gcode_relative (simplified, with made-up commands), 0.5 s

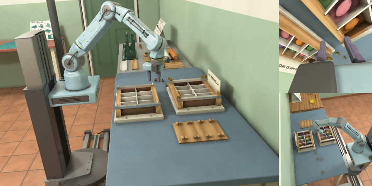R 548 -290 129, 0 0 -100, -85 52 0, 44. Base. Camera 404 -1569 603, 3 92 -39, 100 -6 -7

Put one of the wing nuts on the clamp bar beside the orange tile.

G91 G1 X44.8 Y105.7 Z-0.2 A-0.3 B-0.2 C-26.0 S43.5
